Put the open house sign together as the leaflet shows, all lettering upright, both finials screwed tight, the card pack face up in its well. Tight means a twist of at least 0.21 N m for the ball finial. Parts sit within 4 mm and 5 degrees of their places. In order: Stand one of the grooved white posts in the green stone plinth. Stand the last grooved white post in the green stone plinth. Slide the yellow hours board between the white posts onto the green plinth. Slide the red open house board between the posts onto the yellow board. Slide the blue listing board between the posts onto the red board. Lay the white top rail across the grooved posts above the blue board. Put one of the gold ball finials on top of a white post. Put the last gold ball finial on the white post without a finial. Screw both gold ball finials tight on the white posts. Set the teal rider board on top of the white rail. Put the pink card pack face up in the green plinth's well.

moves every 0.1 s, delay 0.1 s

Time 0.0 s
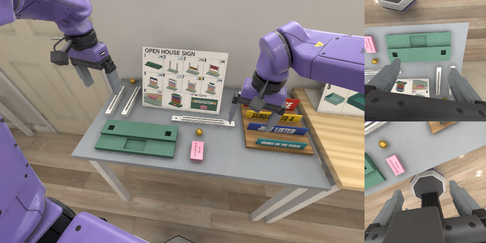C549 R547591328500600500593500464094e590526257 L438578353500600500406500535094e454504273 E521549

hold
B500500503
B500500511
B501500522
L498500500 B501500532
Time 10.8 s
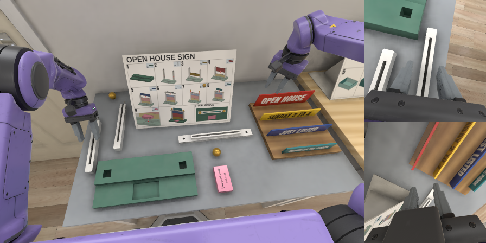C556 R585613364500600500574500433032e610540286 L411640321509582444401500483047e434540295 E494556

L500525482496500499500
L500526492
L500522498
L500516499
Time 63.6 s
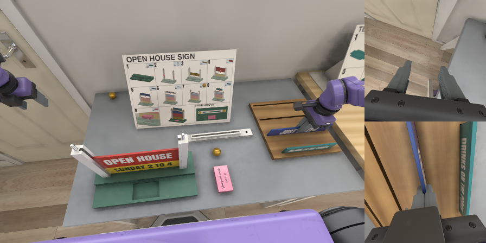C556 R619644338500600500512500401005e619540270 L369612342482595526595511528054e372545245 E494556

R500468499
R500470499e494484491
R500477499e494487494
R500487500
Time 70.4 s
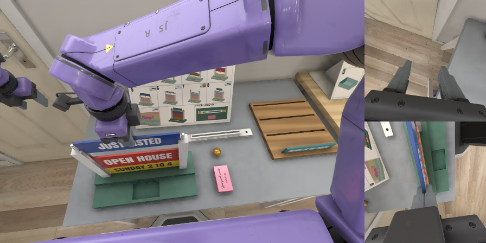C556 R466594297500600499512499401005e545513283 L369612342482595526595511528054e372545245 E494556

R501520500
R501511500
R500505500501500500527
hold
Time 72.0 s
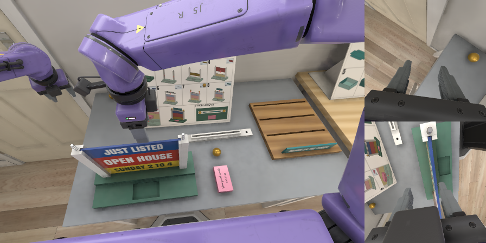C556 R476589305499600500512500401054e555512284 L385621361476594525585508552054e387539270 E494556

R552515538 L546523549505482499500
R549529533e531509509 L546522550505481499500
R546539529e526511510 L545521549505482499500
R542547525501500499500 L539522542505484499500
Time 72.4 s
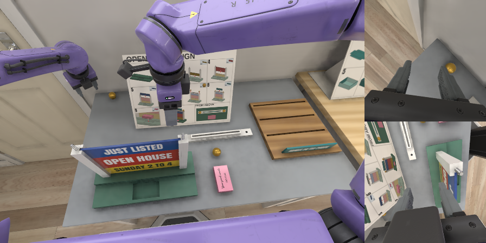C556 R493593318499600499512499401054e567514287 L399629378472593524572504569054e404545288 E494556

R539551521 L531523532504488499500
R539552519 L520522520503492499500
R539552517 L510519510
R542550516 L503513504
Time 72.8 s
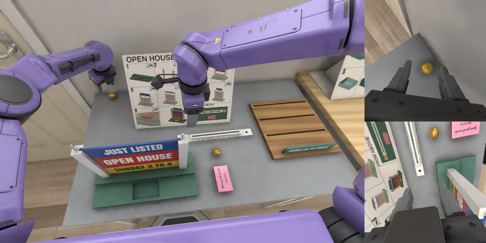C556 R506609326500600500513500401054e574519291 L410637389469592523560501580054e418558298 E494556

R544549515e519517509
R547547514e520516507
R548545513
R542542510
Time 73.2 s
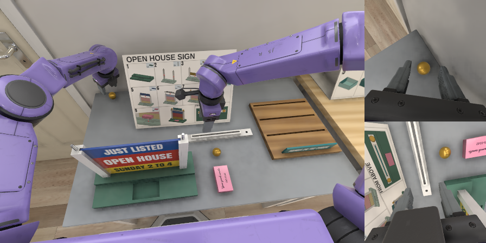C556 R521625331500600500512500401054e581525295 L411640390469592523559500581054e420560299 E494556

R534539507
R521532504
R510524502
R503514501
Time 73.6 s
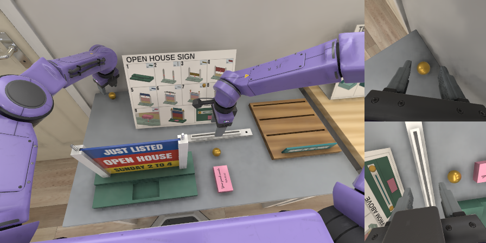C556 R533639334500600500512500401054e586531297 L411640390469592523559500581054e420560299 E494556

R501507500
hold
hold
hold
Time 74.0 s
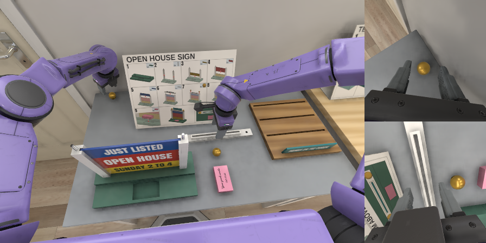C556 R534643335500600500512500401054e586532299 L411640390469592523559500581054e420560299 E494556

R499506500 L500506500
R499512500 L500513499
R500521500 L500521499
R500526500 L501526499
R500524500 L501524500
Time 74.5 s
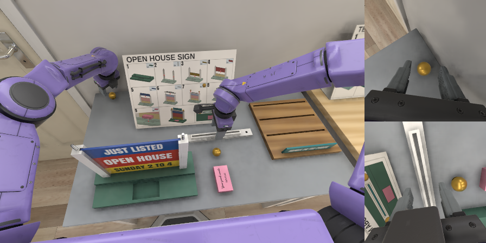C556 R534646335500600500512500401054e585534300 L411644390469592523559500581054e420562300 E494556

R500519499 L500519500
R500514499 L500514500
R500510499e494503504 L500510499
R500506500 L500506500
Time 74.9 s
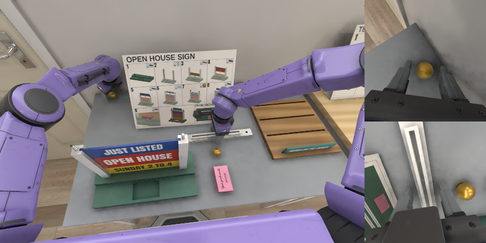C556 R534653335500600500512500401054e583538303 L411651390469592523559500581054e422567300 E494556

hold
hold
R500500500500500500460 L501500500500500500460
R500500500500500500460 L501500500500500500460
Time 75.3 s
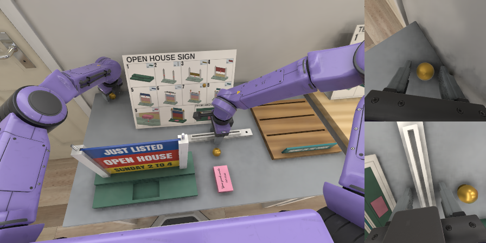C556 R534655335500600500512500401054e582538304 L411652390469592523559500581054e422568300 E494556

R500500500500500500460 L500500499500500500460
R500500500500500500490
R500499500500500500490 L500499500
R500493500500500500490 L500494500
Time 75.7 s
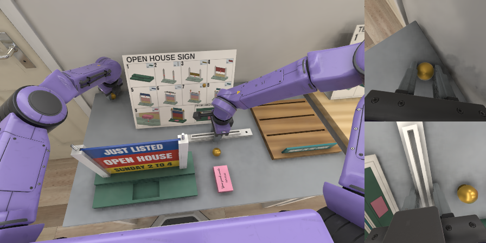C556 R534655335500600500513500401031e582538304 L411652390469592523559500581032e422568300 E494556

R500486500 L500487500e495493499
R500475500 L500477500
R500468499 L500470499
R500469499 L499472499
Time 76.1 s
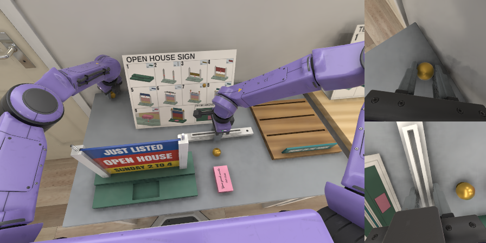C556 R534651335500600500512500401031e583536302 L411649390469592523559500581032e421566300 E494556

R500477499 L500479499
R500487500 L500488500
R500494500
hold
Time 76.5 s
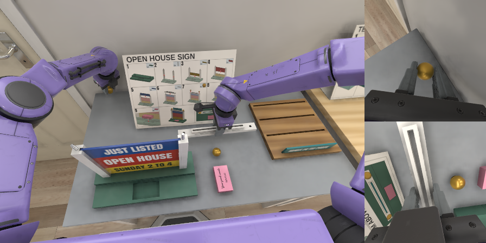C556 R534643335500600500512500401031e586532299 L411641390469592523559500581032e419561299 E494556

hold
hold
R494494497 L494498493
R487487493 L486496485
R474475487 L473493471
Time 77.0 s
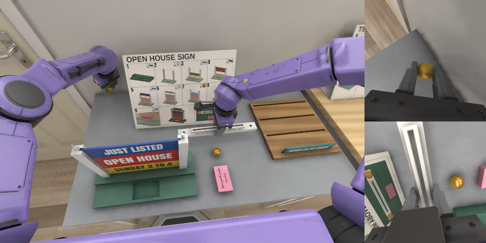C556 R533642334500600500512500401031e586532298 L411641390469592523559500581032e419560299 E494556

R465464481 L463490459
R458456479e482477489 L457488451e455461467
R455452478 L454487447499500500500e454465462
R455450480 L454488446
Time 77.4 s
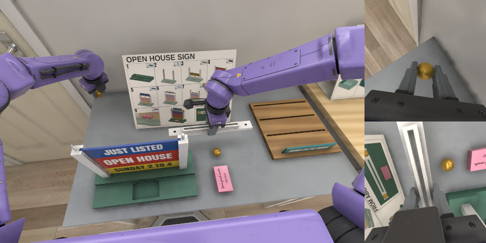C556 R523632329500600500512500401031e582527296 L400638379469592524559499580032e408549291 E494556

R455449481 L453488446
R456448482 L453488446
R456448482 L454488447
R455448482 L456489449
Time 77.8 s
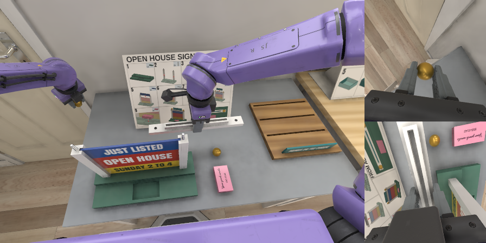C556 R509615323500600500512500401031e575520292 L385634361468592524560500580032e394539277 E494556

R455450480e474484487 L460490454e468494452
R454452478e471484487 L469492464
R453455475e469486486 L478494475
R451459471 L487497486
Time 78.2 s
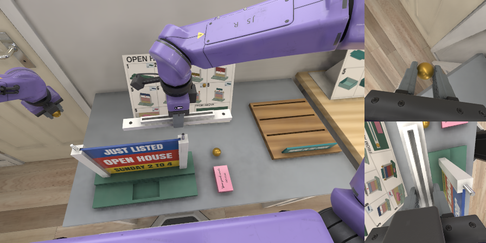C556 R494598317500600500512500401031e567514288 L372630346469592524560499580032e383536261 E494556

R451464467
R452470463
R454477462
R461487467
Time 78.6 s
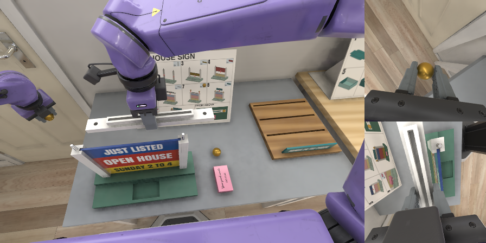C556 R477585306500600500512500401031e556511283 L368630342469592523559500580032e381536257 E494556

R471498474
R483507484e484500496
R492513493
R498511498
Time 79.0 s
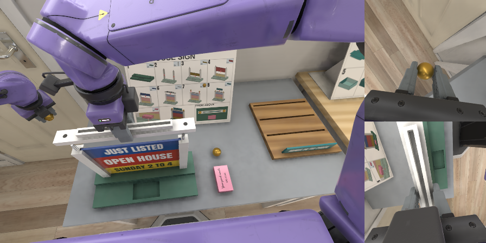C556 R467583297500600500512500401031e547511281 L368630342469592523559500580032e381536258 E494556

R500508499
hold
hold
hold
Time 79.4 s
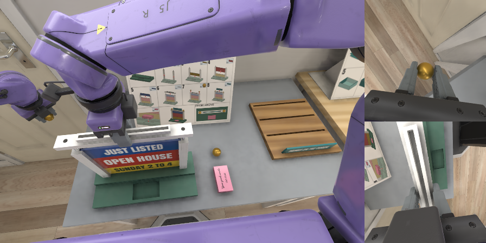C556 R466586296500600500512500401031e546511281 L368630342468592523559500580032e381536257 E494556

hold
R500503501
R500506501
R500508501
R501507501
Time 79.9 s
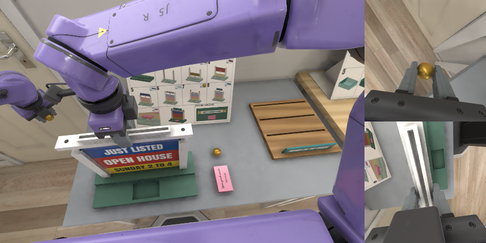C556 R466588296500600500512500401031e546511281 L368630342468592523559500580032e381536258 E494556

R501507500
R501508500
R500511500
R500514500
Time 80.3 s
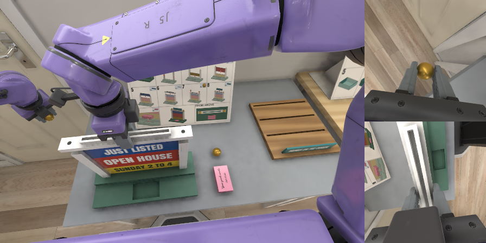C556 R466590297500600500512500401031e545512282 L368630342468592523559500580032e381536258 E494556

R500515500
R500513500
R501509499
hold
